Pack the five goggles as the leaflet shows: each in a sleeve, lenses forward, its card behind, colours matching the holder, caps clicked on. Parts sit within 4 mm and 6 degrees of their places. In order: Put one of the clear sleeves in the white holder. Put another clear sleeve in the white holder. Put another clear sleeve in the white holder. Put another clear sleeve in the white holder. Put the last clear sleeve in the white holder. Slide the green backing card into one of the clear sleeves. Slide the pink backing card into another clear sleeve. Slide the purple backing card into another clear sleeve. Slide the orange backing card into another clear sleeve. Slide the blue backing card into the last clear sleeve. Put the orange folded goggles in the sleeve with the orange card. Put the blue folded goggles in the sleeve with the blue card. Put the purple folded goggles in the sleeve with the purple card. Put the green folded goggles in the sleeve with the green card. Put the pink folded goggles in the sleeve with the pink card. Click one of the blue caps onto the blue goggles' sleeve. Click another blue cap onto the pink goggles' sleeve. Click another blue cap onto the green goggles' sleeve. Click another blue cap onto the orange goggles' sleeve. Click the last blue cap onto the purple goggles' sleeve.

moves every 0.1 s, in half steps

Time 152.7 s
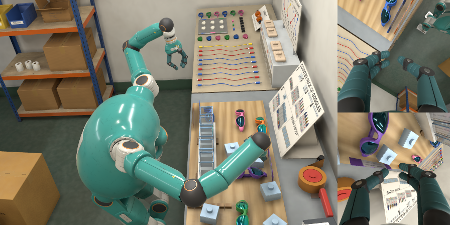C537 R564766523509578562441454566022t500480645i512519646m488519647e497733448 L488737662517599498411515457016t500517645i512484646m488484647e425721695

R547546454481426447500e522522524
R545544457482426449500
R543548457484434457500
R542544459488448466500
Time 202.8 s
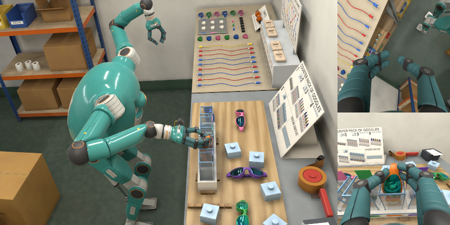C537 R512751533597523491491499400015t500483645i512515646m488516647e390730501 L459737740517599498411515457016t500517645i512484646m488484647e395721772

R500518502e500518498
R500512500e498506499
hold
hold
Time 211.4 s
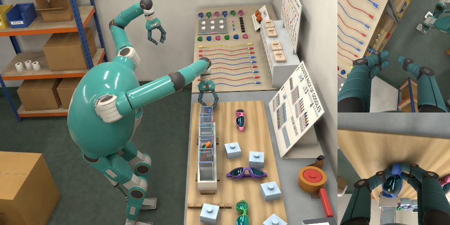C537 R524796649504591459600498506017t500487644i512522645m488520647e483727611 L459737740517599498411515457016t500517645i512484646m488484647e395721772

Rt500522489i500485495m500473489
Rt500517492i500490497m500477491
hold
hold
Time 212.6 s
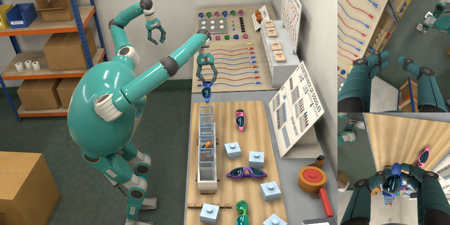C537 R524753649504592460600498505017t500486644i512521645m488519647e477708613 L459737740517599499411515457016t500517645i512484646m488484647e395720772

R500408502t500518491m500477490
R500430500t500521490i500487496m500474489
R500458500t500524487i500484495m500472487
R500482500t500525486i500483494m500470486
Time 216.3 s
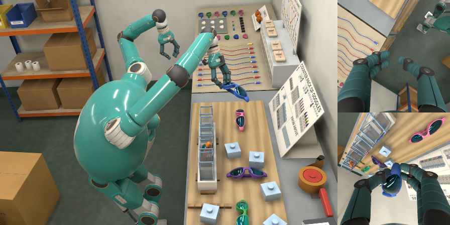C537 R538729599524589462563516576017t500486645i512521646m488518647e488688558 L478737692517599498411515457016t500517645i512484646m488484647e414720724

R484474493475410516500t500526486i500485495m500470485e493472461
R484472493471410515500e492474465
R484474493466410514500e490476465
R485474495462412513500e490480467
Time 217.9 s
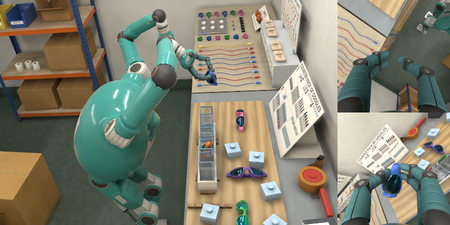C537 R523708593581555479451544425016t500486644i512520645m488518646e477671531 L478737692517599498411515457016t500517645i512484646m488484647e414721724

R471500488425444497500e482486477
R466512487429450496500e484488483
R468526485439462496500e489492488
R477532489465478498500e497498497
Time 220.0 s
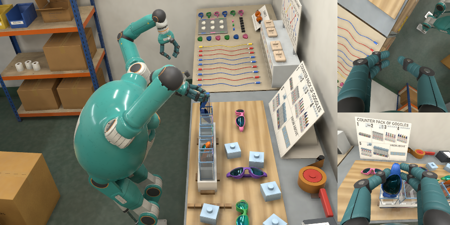C537 R518739592591540487492486401017t500486645i512520646m488518646e484678538 L478737692517599498411515457016t500517645i512484646m488484647e414720724

R498580500503500495500
R498562499503500495500
R496540499503500495500
R498526500
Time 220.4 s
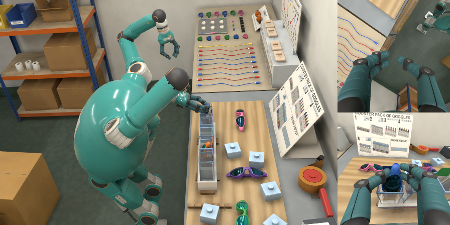C537 R517753592592537488492489401017t500486645i512520646m488518646e489685547 L478737692517599498411515457016t500517645i512484646m488484647e414720724

R498518500
hold
hold
hold
R502500500t500509496i500496499m500487495
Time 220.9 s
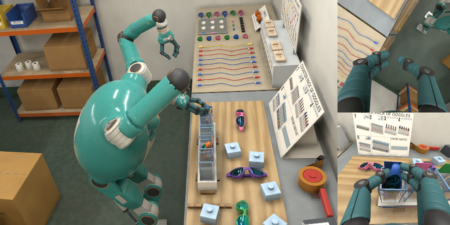C537 R517755592592536488492489401017t500486645i512520646m488518646e489686548 L478737692517599498411515457016t500517645i512484646m488484647e414720724

Rt500501500i500499500m500499500
Rt500499500i500502500m500501500
Rt500498500i500503500m500503500
Ri500503500
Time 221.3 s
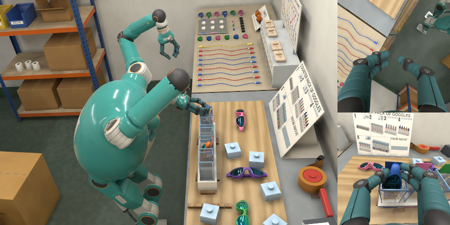C537 R517755592592537488492489401021t500483645i512522646m488520647e490686548 L478737692517599498411515457016t500517645i512484646m488484647e414720724

Ri500501500
Rt500499500i500498500m500502500
Ri500497500
Ri500497500
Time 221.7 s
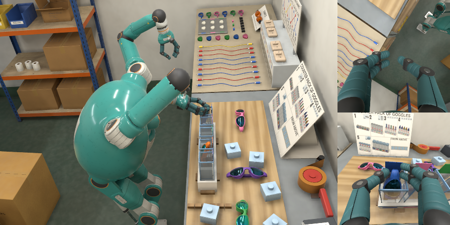C537 R517755592592537488492489401022t500482645i512522646m488521646e490686548 L478737692517599498411515457016t500517645i512484646m488484647e414720724

R500498500m500502500
R498494500t500494500i500502500m500505500
R496486501i500503500m500505500
R496486501t500495500i500504500m500503500
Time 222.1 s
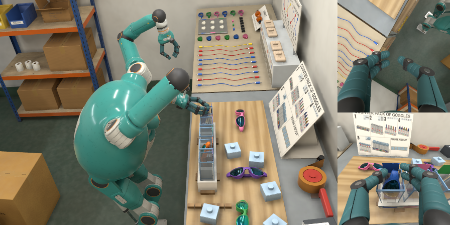C537 R517754592592537488492489401029t500477645i512522646m488525646e489685547 L478737692517599498411515457016t500517645i512484646m488484647e414720724

Rt500497500m500500501
Rm500499500
Ri500501501
hold
R502500500490498502500t500501500m500499500
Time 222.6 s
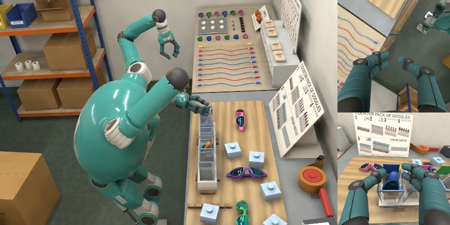C537 R517753592592537488492489401033t500475645i512525647m488524646e489685547 L478737692517599498411515457016t500517645i512484646m488484647e414720724

R504502501473494506500t500505499i500496499m500496499
R504504501460492512500t500501500i500498500m500499500
R507504503456492512500t500506499i500494499m500495499
R504506501467492510500t500499500i500500501m500501500
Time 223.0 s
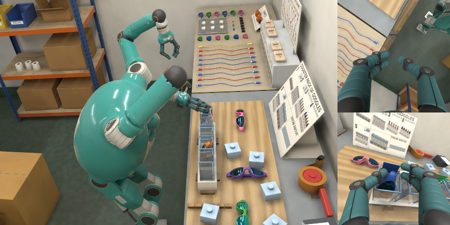C537 R518754592590539483498463407027t500478645i512522646m488522646e487683549 L478737692517599498411515457016t500517645i512484646m488484647e414720724

R502508500485496506500t500504499i500497499m500497499
R500508500t500501501i500498500m500498501
R500508500t500503501i500495500m500497501
Rt500502501m500497501
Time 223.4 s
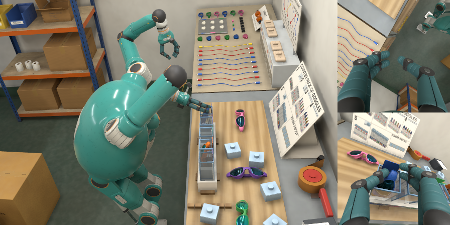C537 R518755592590540482501457410022t500481645i512519646m488520646e487683550 L478737692517599498411515457016t500517645i512484646m488484647e414720724

R502506500t500504500i500496500m500495500
R502506500t500504500i500495500m500495500
Rt500504500i500495500m500495500
Rt500499501m500499500
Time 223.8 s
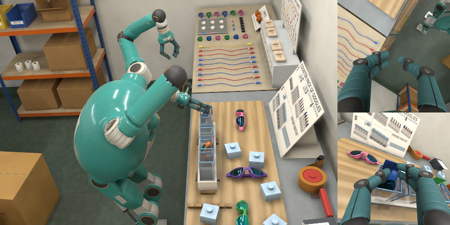C537 R518755592590540482501457410013t500485645i512514647m488517647e487684550 L478737692517599498411515457016t500517645i512484646m488484647e414720724

Ri500495500m500500499
R500500498t500498500i500495500
R500496498i500495500
R500494500i500495500
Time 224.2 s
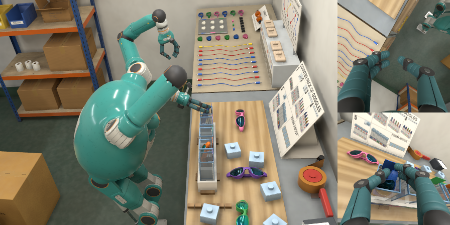C537 R518755592590541482501457410012t500483646i512508647m488517647e487683550 L478737692517599498411515457016t500517645i512484646m488484647e414720724

Rt500503499i500499499m500498499
Rt500508498i500496498m500495499
Rt500503500i500498500m500497500
Rt500501500i500499500m500499500
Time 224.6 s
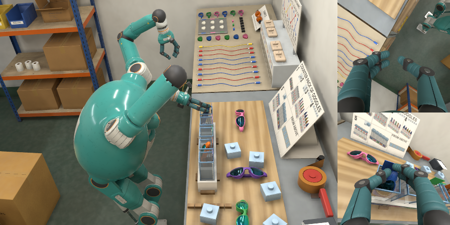C537 R518755592590540482501457410007t500486645i512505645m488516647e487683550 L478737692517599498411515457016t500517645i512484646m488484647e414720724

R500500500500498500500t500505498i500497499m500494498
R500500500502492500500t500510495i500493496m500491496
R500500500502488500500t500510495m500490496
R500500498502486500500t500510496i500494498m500489496
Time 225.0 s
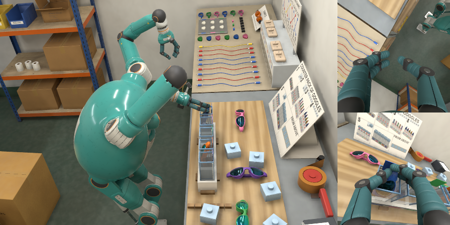C537 R518755592591540487505458410003t500488644i512499643m488516646e487683548 L478737692517599498411515457016t500517645i512484646m488484647e414720724

R500502500502490500500
R500504500
R500506500500498500500m500488496
R500506500
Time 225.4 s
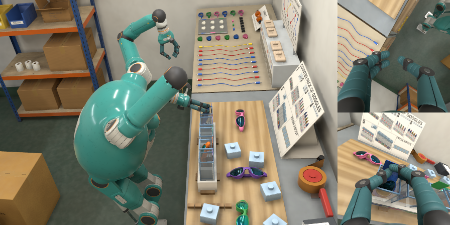C537 R518755592591540491509458410002t500488644i512498643m488516646e487683546 L478737692517599498411515457016t500517645i512484646m488484647e414720724

R500506500t500504498i500499499m500494498
Rt500499500i500500499m500499500
Rt500498500i500502500m500501500
Rt500497500i500503500m500502499
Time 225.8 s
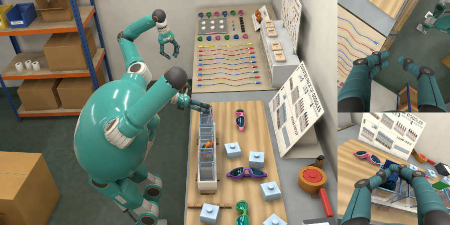C537 R518755592591540492510458410005t500487644i512499643m488518647e487683546 L478737692517599498411515457016t500517645i512484646m488484647e414720724

Rt500496500i500504501m500503500
Rt500496500i500504501m500503500
Rt500496500
Rt500496501i500502500m500499500
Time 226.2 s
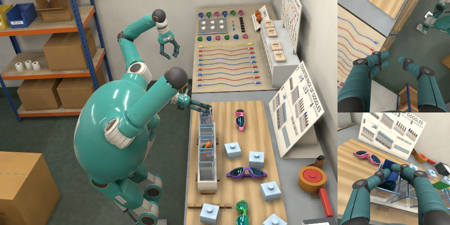C537 R518755592591540492510459409011t500484644i512503644m488521647e487683546 L478737692517599498411515457016t500517645i512484646m488484647e414720724

R500500500m500497500
Rm500496500
R500496500t500492501i500515502m500502500
R500490500t500490501i500516502
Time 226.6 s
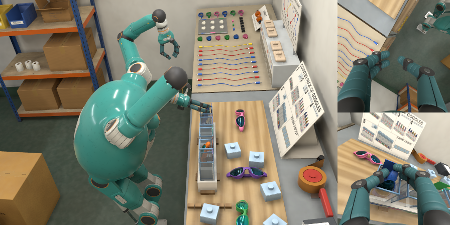C537 R518755592591540492510458410019t500479645i512510645m488519647e487683546 L478737692517599498411515457016t500517645i512484646m488484647e414720724

R500488500t500490501i500515502
Rt500497500
Rt500503500i500504501
hold
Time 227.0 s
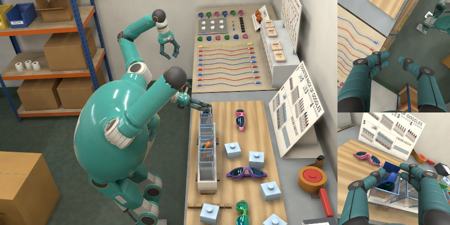C537 R518754592591540491510458410030t500475645i512521646m488522647e487682545 L478737692517599498411515457016t500517645i512484646m488484647e414720724

hold
R496480501i500501500
R494462501
R498450500
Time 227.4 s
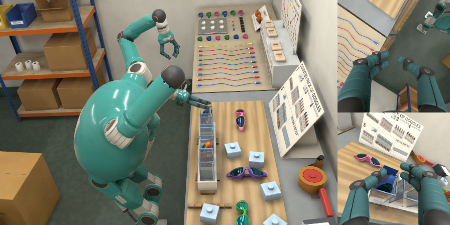C537 R517748592591540492510458410028t500476645i512522646m488522647e485679543 L478737692517599498411515457016t500517645i512484646m488484647e414720724

R504448499
R504466499
R502488500
hold
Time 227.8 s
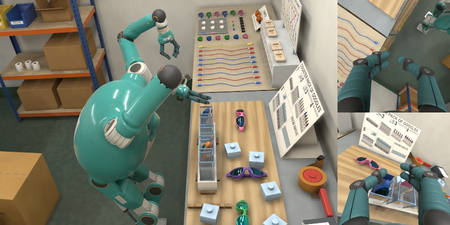C537 R518742592591540491510458410028t500477645i512522646m488522647e482676539 L478737692517599498411515457016t500517645i512484646m488484647e414720724

hold
hold
B500498500
B500495500
B500490500
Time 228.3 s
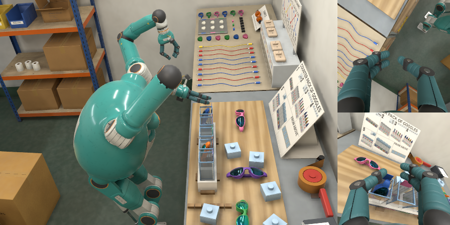C537 R518742591591540491510458410028t500477645i512522646m488522647e482676538 L478737691517599498411515457016t500517645i512484646m488484647e414720723

B500485500
B500481500
B500478500
B500475500
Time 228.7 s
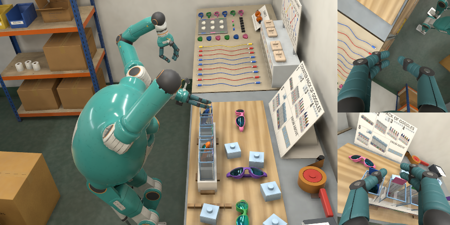C537 R517742582591540491510458410028t500477645i512522646m488522647e481676530 L477737682517599498411515457016t500517645i512484646m488484647e413720716

B500472500
B500469499
B500466499
B500465500
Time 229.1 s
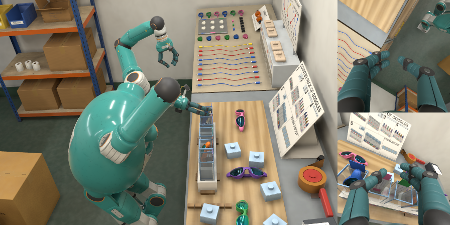C537 R516742568591540491510458410028t500477645i512522646m488522647e480676517 L476737668517599498411515457016t500517645i512484646m488484647e412720702

B500464500
B500462500
B500462500
B499462500
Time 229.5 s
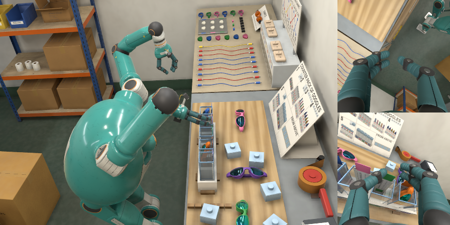C537 R515742552591540491510458410028t500477645i512522646m488522647e479676501 L475737652517599498411515457016t500517645i512484646m488484647e411720686

B499462500
B500464500
B500466499
B500467499
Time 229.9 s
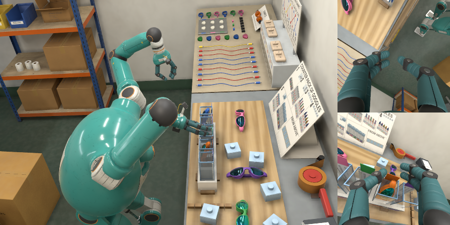C537 R513742536591540491510458410028t500477645i512522646m488522647e477676485 L474737636517599498411515457016t500517645i512484646m488484647e410720670

B500468500
B500472500
B500475500
B500478500
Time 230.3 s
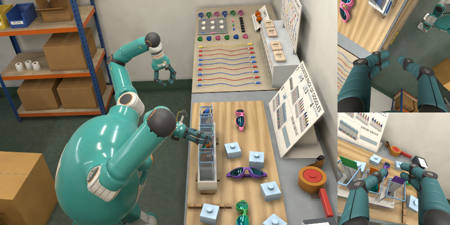C537 R512742524591540491510458410028t500477645i512522646m488522647e476676472 L472737624517599498411515457016t500517645i512484646m488484647e409720658

B500482500
B500486500
B500490500
B500494500
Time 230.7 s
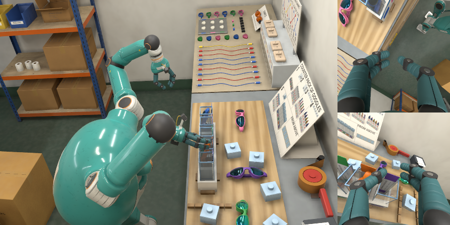C537 R512742518591540491510458410028t500477645i512522646m488522647e476676466 L472737618517599498411515457016t500517645i512484646m488484647e408720651

hold
hold
R522490505513506503500t500498500i500502500m500502500
R545482506530514507500t500496500i500505500m500505500
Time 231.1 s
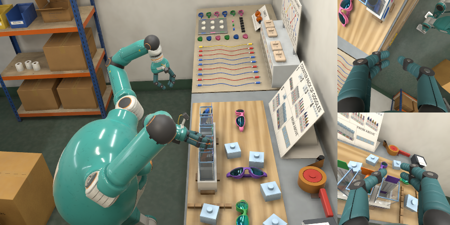C537 R515741519590542491507465407030t500476645i512523646m488523647e476676464 L472737619517599498411515457016t500517645i512484646m488484647e408720651

R554480504553526514500t500493500i500507500m500507500
R554486504570538519500t500496500i500504500m500504500
R553492506579548521500t500492500i500508500m500508500
R549500507579552521500t500496500i500504500m500504500
